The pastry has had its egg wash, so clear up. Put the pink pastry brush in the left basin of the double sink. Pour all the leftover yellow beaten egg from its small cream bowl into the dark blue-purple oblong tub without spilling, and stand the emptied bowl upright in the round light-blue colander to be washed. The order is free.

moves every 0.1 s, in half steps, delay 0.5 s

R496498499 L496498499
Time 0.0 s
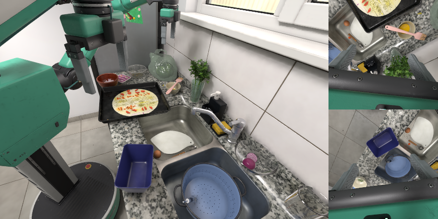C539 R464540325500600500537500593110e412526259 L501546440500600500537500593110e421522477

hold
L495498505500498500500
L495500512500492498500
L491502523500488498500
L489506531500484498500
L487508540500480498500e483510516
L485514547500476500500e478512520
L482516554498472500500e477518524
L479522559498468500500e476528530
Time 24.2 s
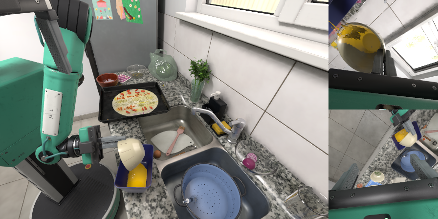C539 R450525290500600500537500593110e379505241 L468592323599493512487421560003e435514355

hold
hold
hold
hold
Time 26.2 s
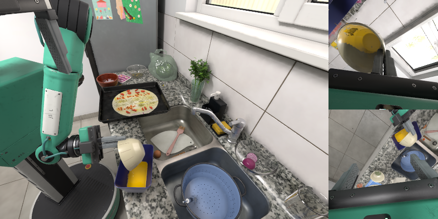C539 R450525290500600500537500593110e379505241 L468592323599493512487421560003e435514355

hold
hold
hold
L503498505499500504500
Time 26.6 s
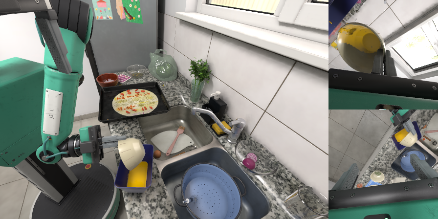C539 R450525290500600500537500593110e379505241 L468592323599493512487421560003e435514355

L508498506497500511500
L514498507493500520500
L516500508490500527500
L521500511489500531500
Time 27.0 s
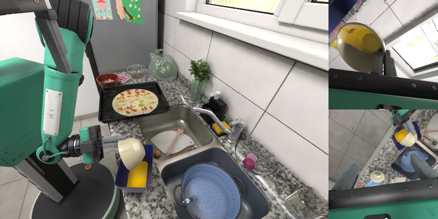C539 R450525290500600500537500593110e379505241 L468592323599493512487421560003e435514355

L524502513488500534500
L526504514488500536500
L526504514488500536500e536496590
L528504512488500536500e534502589
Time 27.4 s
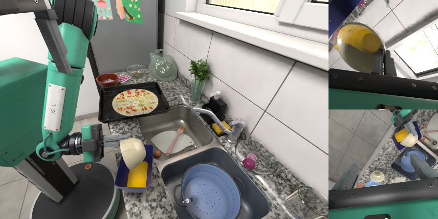C539 R450525289500600500537500593110e379505241 L470592324599501512493422562003e438512360

L527504508486500536500e533508587
L524504507486500536500
L520502507488500534500
L516500508488500534500
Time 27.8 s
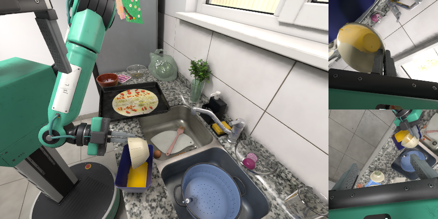C539 R450525290500600500537500593110e379505241 L475593326596526512511428568003e446509377

L516500508488500536500
L516500508488500536500
L514500507486500536500
L512502505486500534500
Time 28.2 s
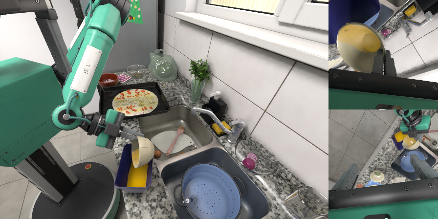C539 R450525290500600500537500593110e379505242 L481594327585551508529440574003e452510395

L514502505486500534500e518532551
L519502502486498534500
L526500496483494533500
L540500486483492533500
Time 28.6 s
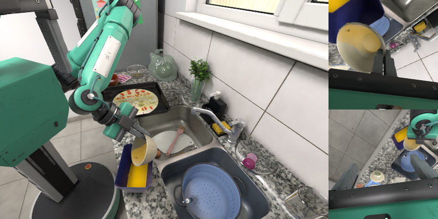C539 R450525290500600500537500593110e379505242 L485595329569572503543456579003e458515411

L554500477483490531500
L571506469483488531500
L578512467482484529500e533550474
L575524470482482527500e530548470
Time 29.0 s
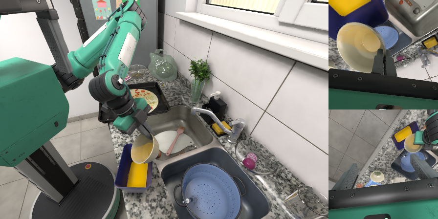C539 R450525290500600500537500593110e379505242 L488595330549587495551476582003e462522422

L570534475483478525500
L562546483485476524500
L554554487485476524500
L551566490485474522500
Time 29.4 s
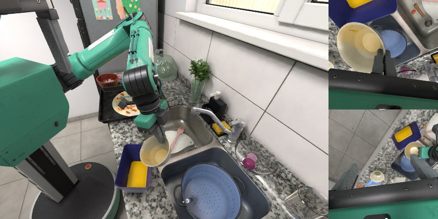C539 R450525290500600500537500593110e379505242 L499596325527595487548498588003e468532423

L550574492488472519500e523560474
L551578490492468516500e519556467
L557576488493466514500e517554459
L564576493496466507500
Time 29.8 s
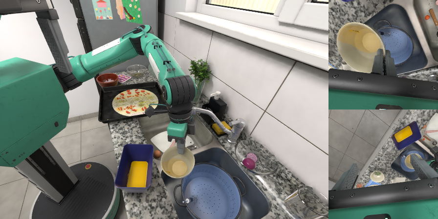C539 R450525290500600500537500593110e379505242 L515604320511597479533517593003e474542418

L571580497499464502500
L569588498500466498500
L564594499500470498500e508564447
L549598500500476498500e506568449
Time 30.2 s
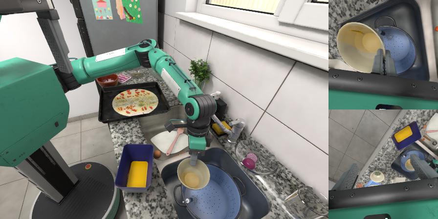C539 R450525290500600500537500593110e379505242 L526619318501596472510528595003e478555413

L537594499500482498500e502570456
L522588499500488498500e499564461
L514576499500492498500e496556466
L504558499e497544472
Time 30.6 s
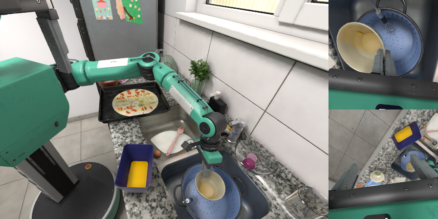C539 R450525290500600500537500593110e379505241 L541637316504595471485530594003e481566405

L500542500500498498500
L498532500
L496526501
L496516501
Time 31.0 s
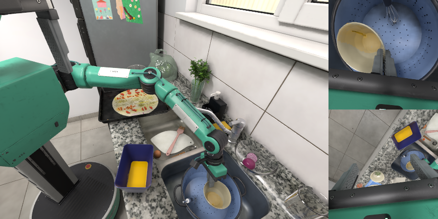C539 R450525290500600500537500593110e379505242 L550657316508595471472530591003e482579396

hold
hold
hold
hold
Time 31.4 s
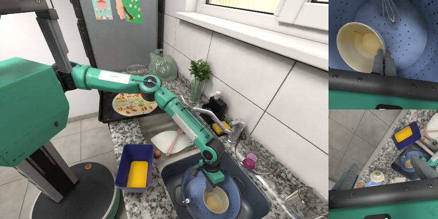C539 R450525290500600500537500593110e379505241 L551668316509595472470530591003e481586393

hold
L496494501
L496494499
hold
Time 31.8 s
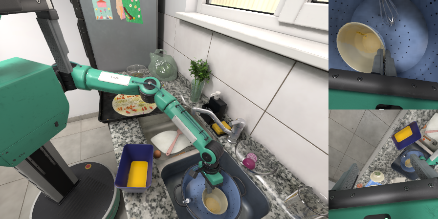C539 R450525290500600500537500593110e379505241 L551670316509595472470530591003e481588393

hold
hold
hold
hold
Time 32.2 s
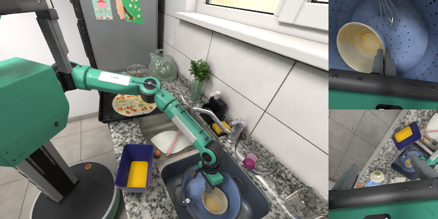C539 R450525290500600500537500593110e379505241 L551670316509595472470530591003e481587393

L498498500500500500540
L498498500500500500540
L496498501500500500540
L497498503500500500523
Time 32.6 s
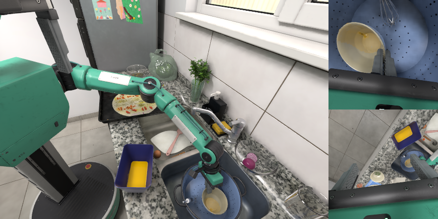C539 R450525290500600500537500593110e379505241 L550670316509595472470530591003e481587393

hold
hold
L496492501
L495480505
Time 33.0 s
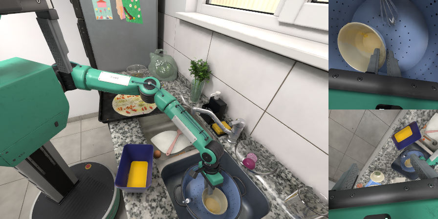C539 R450525290500600500537500593110e379505241 L551670316509595472470530591027e481587393

L494462510
L492444516
Re506504501 L484428520e504450534
L479412524e500436543
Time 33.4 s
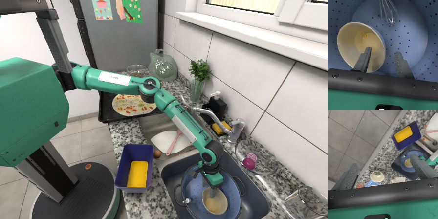C539 R450525290500600500537500593110e379505241 L551670316509595472470530591050e481587393

L473402523e498434544
L469398518e495440540
L468400514e493442530
L472410511
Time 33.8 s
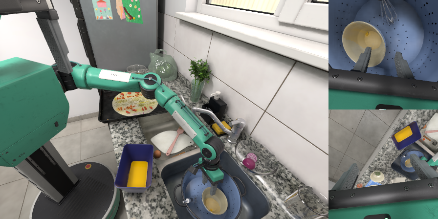C539 R450525290500600500537500593110e379505241 L550664318509595472470530591050e482583397

L478424510
L483446506
L487464505
L491484504
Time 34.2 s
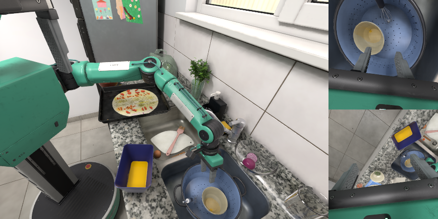C539 R450525290500600500537500593110e379505241 L545644322510595472470530591050e481568408

hold
hold
hold
hold
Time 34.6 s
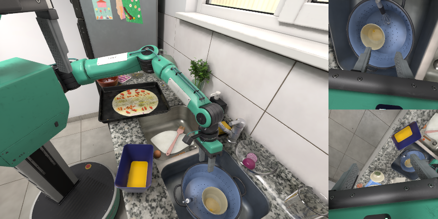C539 R450525290500600500537500593110e379506241 L540629324510595472470530591050e480559413

hold
hold
hold
hold
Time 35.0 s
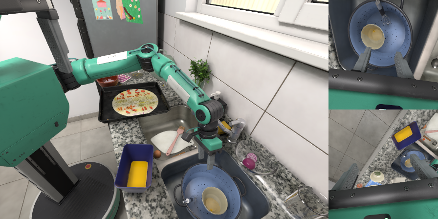C539 R450525290500600500537500593110e379506241 L540627325509595472470530591050e479558414

hold
hold
hold
hold
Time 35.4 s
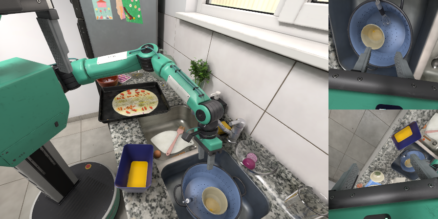C539 R450525290500600500537500593110e379506242 L540627325509595472470530591050e479558414

hold
hold
hold
hold
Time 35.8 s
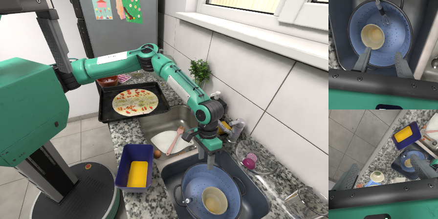C539 R450525290500600500537500593110e379506241 L540627325509595472470530591050e479558414

hold
hold
hold
hold
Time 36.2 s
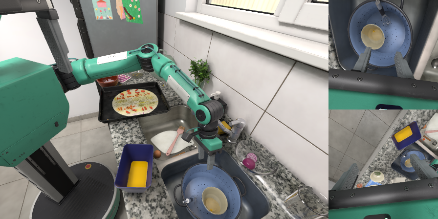C539 R450525290500600500537500593110e379506241 L540627325509595472470530591050e479558414

hold
hold
hold
hold
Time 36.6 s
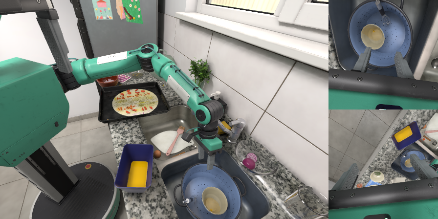C539 R450525290500600500537500593110e379506241 L540627325509595472470530591050e479558414

done
